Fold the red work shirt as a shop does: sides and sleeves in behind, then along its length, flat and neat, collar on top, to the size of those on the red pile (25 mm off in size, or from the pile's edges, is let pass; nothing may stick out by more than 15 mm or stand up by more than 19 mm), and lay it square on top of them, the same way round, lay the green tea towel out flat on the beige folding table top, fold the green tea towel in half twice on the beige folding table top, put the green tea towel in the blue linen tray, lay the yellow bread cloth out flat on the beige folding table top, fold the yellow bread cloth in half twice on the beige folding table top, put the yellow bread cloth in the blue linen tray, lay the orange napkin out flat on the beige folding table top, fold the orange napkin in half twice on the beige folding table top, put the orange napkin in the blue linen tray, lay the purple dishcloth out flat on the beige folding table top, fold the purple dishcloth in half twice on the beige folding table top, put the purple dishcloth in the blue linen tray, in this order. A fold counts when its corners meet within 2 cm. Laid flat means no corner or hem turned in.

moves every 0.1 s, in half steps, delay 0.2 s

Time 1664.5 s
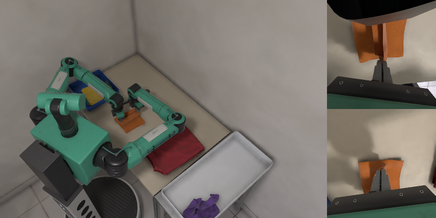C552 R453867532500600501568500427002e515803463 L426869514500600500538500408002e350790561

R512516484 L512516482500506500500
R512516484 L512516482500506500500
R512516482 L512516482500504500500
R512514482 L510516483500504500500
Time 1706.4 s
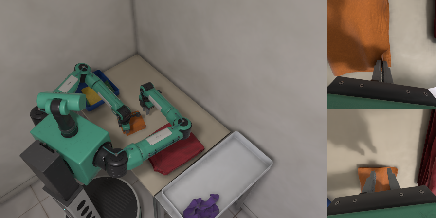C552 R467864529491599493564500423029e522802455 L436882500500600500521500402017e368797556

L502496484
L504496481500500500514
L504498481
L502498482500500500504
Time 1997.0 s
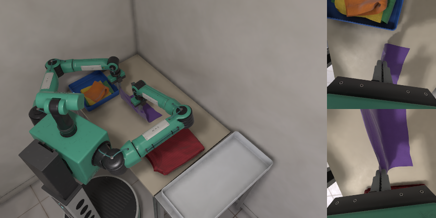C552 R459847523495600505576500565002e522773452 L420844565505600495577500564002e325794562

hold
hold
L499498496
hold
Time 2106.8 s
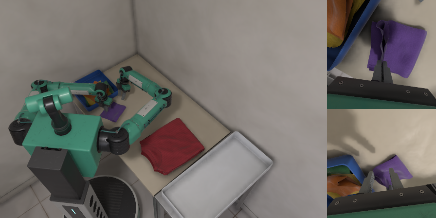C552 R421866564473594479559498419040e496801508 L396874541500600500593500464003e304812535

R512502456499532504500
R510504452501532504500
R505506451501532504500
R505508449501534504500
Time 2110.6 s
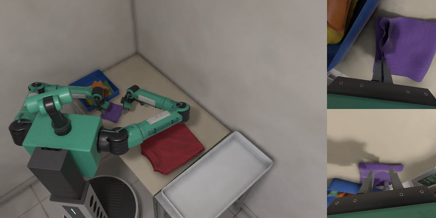C552 R426870538458591501498500400040e522803482 L391881538500600500593500464003e299816533

hold
hold
L496500499
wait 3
R498500500
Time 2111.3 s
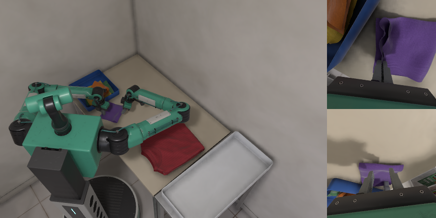C552 R426870538458591501498500400040e522803482 L391881538500600500593500464003e298816533

R494504503500500500505
R491508507
R487512510
R484516514
R482520517
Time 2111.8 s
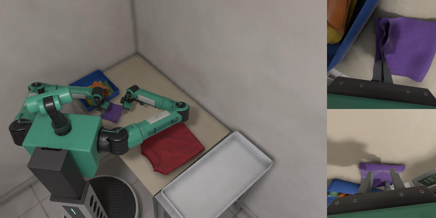C552 R425872540458591501498500400045e521804484 L391881538500600500593500464003e298816533

R482520517
R482520515
R485520512
R487518510
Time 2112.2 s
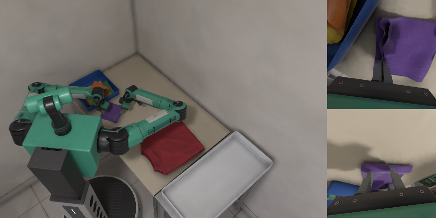C552 R421877543458591501498500400045e517807488 L391881538500600500593500464003e298816533

R491512507
R495506505502500500497
R496502501500500500509
R498500498
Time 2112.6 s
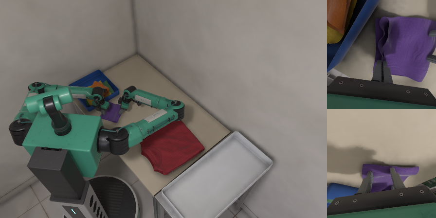C552 R420880545458591501498500400045e515808490 L391881538500600500593500464003e298816533

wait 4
R498500498
hold
R496502499
R496504499
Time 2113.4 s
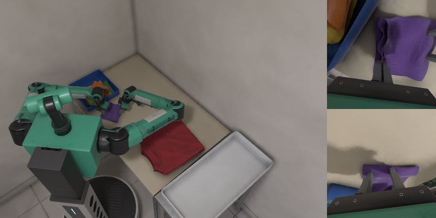C552 R419880545458591501498500400044e515809490 L391881538500600500593500464003e298816533

R496504499
R498502498
R496502499
R496504499
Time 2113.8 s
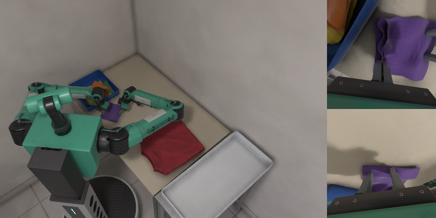C552 R419881545458591500498500400044e514809490 L391881538500600500593500464003e298816533

hold
R497504496
hold
hold
hold
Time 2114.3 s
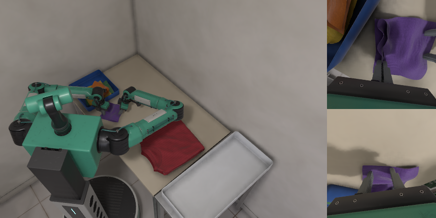C552 R419881545458591501498500400044e514809490 L391881538500600500593500464003e298816533

hold
L498496498
R498502498 L495494497
L493494495
L491496493
L491496493
L493498493
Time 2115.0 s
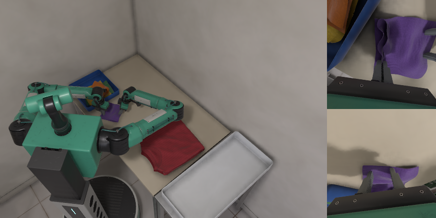C552 R419881545458591501498500400044e514809490 L390881538500600500593500464003e298815533

hold
hold
hold
hold
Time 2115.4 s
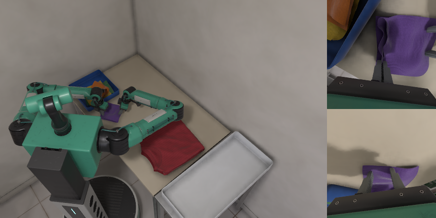C552 R419881545458591501498500400044e514809491 L389880537500600500593500464003e296815533

L497500496
L497502494
L497504492
L497504494
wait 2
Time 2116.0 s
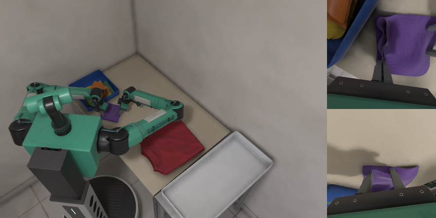C552 R419881545458591501498500400044e514809491 L389881536500600500593500464003e296816533

hold
hold
L500502498
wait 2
L498502498
hold
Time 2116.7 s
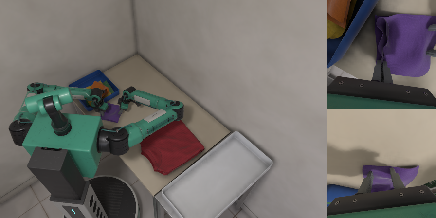C552 R419881545458591501498500400044e514809491 L389882536500600500593500464003e296816533

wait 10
L498500498
hold
hold
hold
hold
L498500498503500506504
L496498499506500511516
L492496501506502513500
L486496504506500513509
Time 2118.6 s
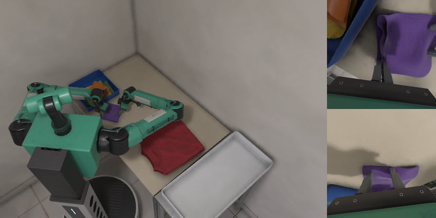C552 R418881545458591501498500400044e514809491 L388882536497600501593503464014e297816533

L484496504
L488496504
L492498501
hold
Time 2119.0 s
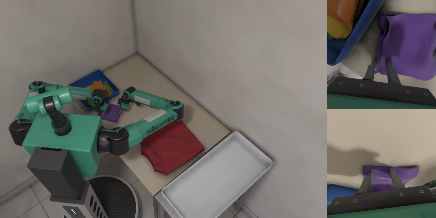C552 R419881545457591501498500400044e514809491 L386881537490599504593511464028e300814534

hold
hold
L500498498500500500497
L502498498500500500490
L506500497500500498490
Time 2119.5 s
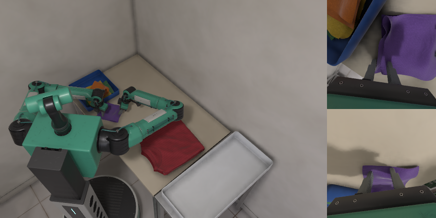C552 R419881545458591501498500400044e514809491 L386881537490599504593511464028e299814534

L509500495497500494491
L509500495497500492500
L507500495497500490495
L505500495497500490500
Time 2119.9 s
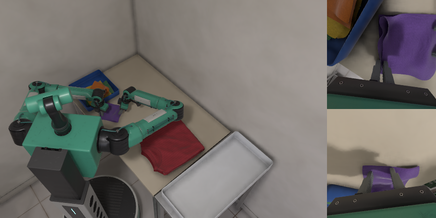C552 R419881545458591501498500400044e514809491 L388881536493600503593507464007e299814534

L503498495497500490500
L502498498
hold
L500498498500502498500
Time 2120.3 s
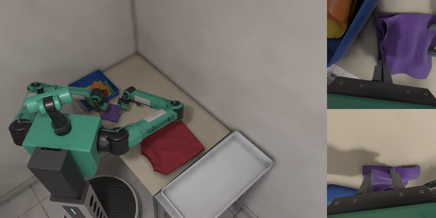C552 R418881545458591501498500400044e514809491 L389881536499600501593501464002e297816533

hold
hold
hold
hold
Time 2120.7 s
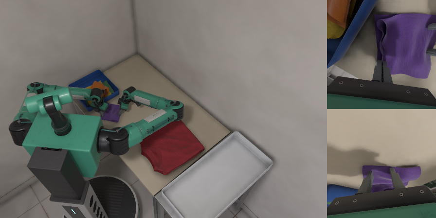C552 R419881545458591501498500400044e514809491 L389881536500600500593500463002e296816533

hold
hold
hold
hold
hold
R499500496
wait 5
L500500498497500496515
L502498498497500490513
L503498495494498485500
L507498495494500485509
L509498495497500494500
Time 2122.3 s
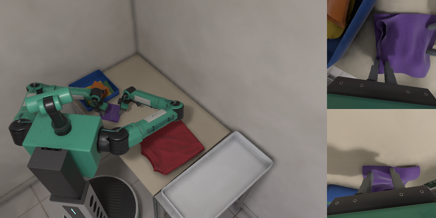C552 R419881545457591501498500400044e514809490 L389881536504600499593496463015e294817532

L509498495503500506500
L505500495506500511500
R500500498 L502502498506500511500
L500500498503500508500
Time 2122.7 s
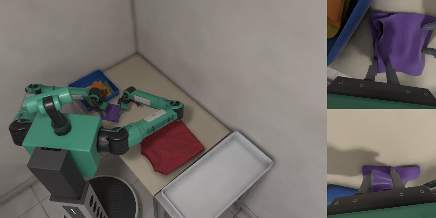C552 R419881545458591501498500400044e514809490 L391881535506600498593494463024e296817532

hold
L498498498
hold
hold
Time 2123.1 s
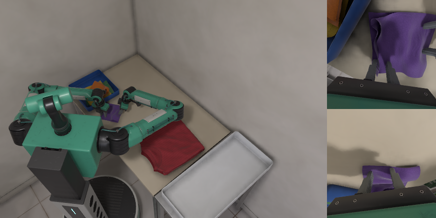C552 R419881545457591501498500400044e514809490 L391881535501600500593499463024e298816533

L500500498
L500502498
L498504498
L498504498
hold
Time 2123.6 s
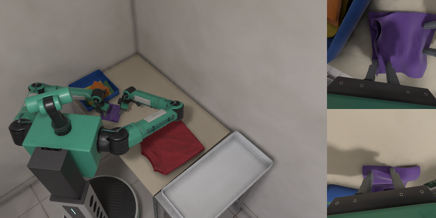C552 R419881545457591501498500400044e514809490 L391882535501600500593499463024e298816533

L500502498
L500504498
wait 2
L498502500500500500497
L498502500500498502500
L496502499501498504497
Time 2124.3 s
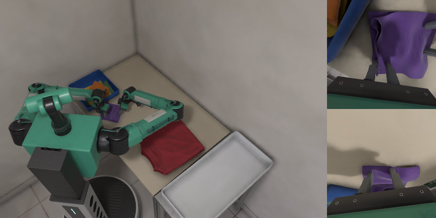C552 R419881545458591501498500400044e514809490 L391882535501600500593498463024e298817533

L496502499
L496504499500500502497
L494502501
L494502501500500500497
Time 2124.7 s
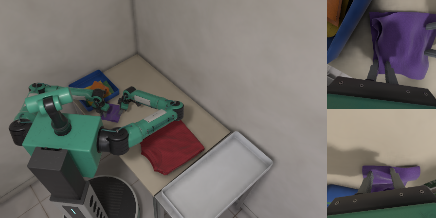C552 R419881545457591501498500400044e514809490 L391882535500600500593500464019e299817533

hold
L496502499500500500497
L494502499
hold
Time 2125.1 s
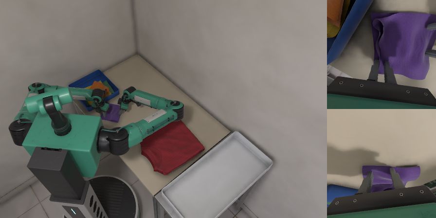C552 R419881545457591501498500400044e514809490 L390882535500600499593500464013e298816533

hold
hold
hold
L496504499502500502497
hold
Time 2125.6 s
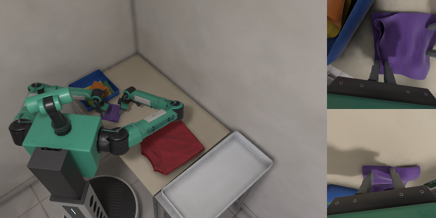C552 R419881545457591501498500400044e514809490 L390882535500600499593500464012e298816533

L496504499502502502497
L494504501500502500500
hold
L494504501
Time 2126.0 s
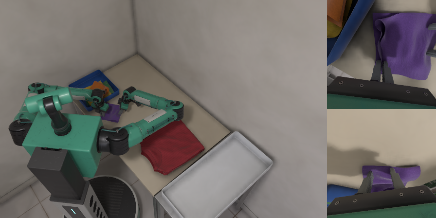C552 R419881545457591501498500400044e514809490 L390882536500600500593500463006e297816533

L494504499500500502497
hold
L496504499
L494504501
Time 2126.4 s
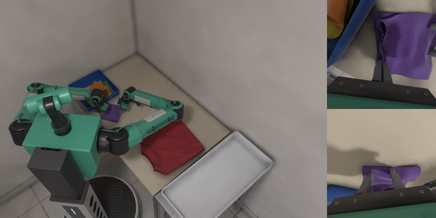C552 R419881545457591501498500400044e514809490 L389882536500600500593500463002e297816533

hold
hold
hold
hold
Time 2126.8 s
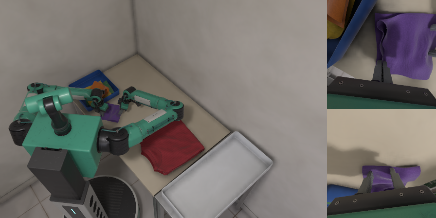C552 R419881545457590501498500400044e514809490 L389882536499600500593500463002e297816533

hold
hold
hold
L496502499
hold
L498500498
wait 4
L498498498
hold
hold
L500498498
L500494498
L502490498
L504486497
L508482499
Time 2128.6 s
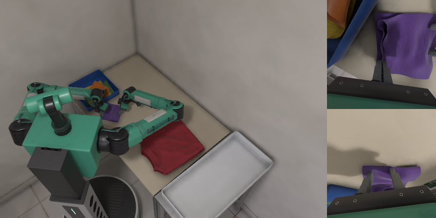C552 R419881545457591501498500400044e514809490 L388882536499600500593501463002e297816533

L510482499
L512482496
L512484496
L510484497
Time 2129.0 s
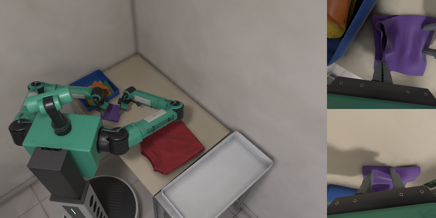C552 R419881545457591501498500400044e514809490 L390878536499600500593501463002e298814533

L510486497
L508490497
L504494497
hold
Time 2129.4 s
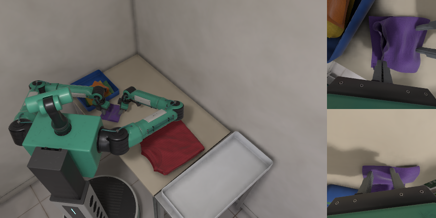C552 R419881545457591501498500400044e514809490 L393876535499600500593501463002e301813534

L500498498
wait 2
R502496500
R506490503
R514478510
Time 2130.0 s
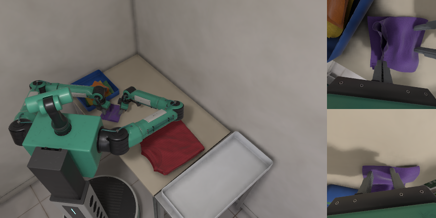C552 R419881545458591501498500400044e514809490 L393875535499600500593501463002e301813534

R516470514502498498500
R513468518500490498500
R507472521499480496500
R501478522497470496500
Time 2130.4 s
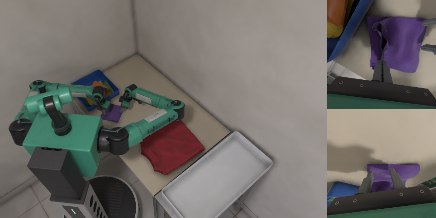C552 R422877548458591500500500400044e515808490 L393875535499600500593501463002e301813534

R495482523497466494500
R491484523499466494500
R491484523499466494500
R491486521499466494500
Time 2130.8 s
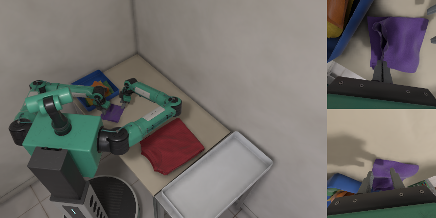C552 R422873554463592489524498403044e509805497 L393875535499600500593501463002e301813534

R489486522499464494500
R487486520499464494500
R486488518497466494500
R482490515499466496500
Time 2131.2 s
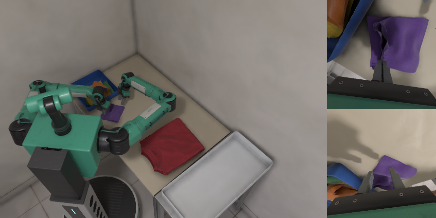C552 R420870559470593479548496412044e501804504 L393875535499600500593501463002e301813534

R478492513504466497500
R473494512506466499500
R471498510506466499500
R469500508506466499500
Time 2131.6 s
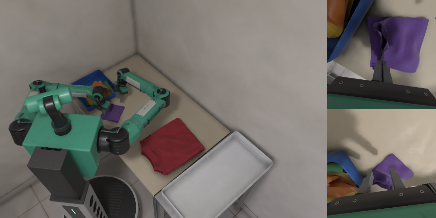C552 R416869561477594474566495425044e494803509 L393875535499600500593501463002e301813534

R467500509506466499500
R465498509506466501500
R467498509506466501500
R469498508504468501500
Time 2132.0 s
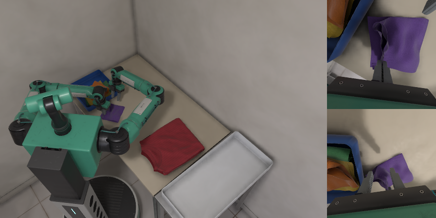C552 R410869564484595473583498444044e486803514 L393875535499600500593501463002e301813534

R475500505504474499500
R482500502504482499500
R490498501502488500500
hold
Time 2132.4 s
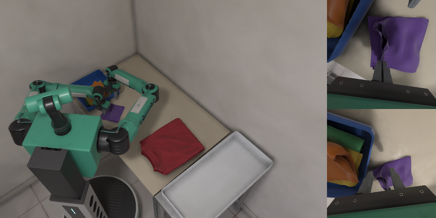C552 R404869566489596473593500462044e478802517 L393875535499600500593501463002e301813534

R498498498
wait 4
R501498496
hold
R502498498
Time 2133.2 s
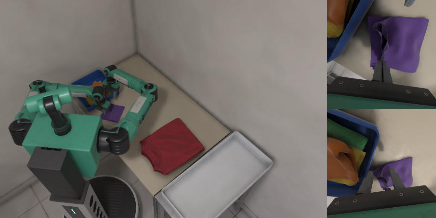C552 R403869566490596473594500466044e476802518 L393875535499600500593501463002e301813534

hold
hold
L500498498500500500514
L501498496500500500527
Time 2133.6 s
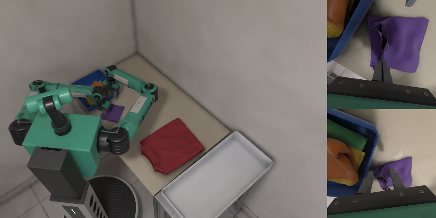C552 R403869566490596473594500466044e476802518 L393875535499600500593501463002e301813534

L503498494
L505500489502498500507
L505504489502492498500
L503510490500488498500
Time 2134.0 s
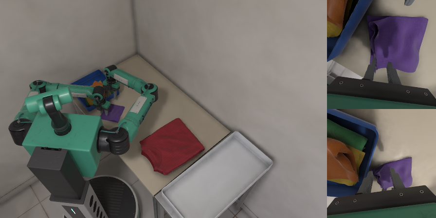C552 R403869566490596473594500466044e476802518 L394875534499600500593501464036e302813534

L499514490500490498500
L499516490500496500500
L497512494
L499508496
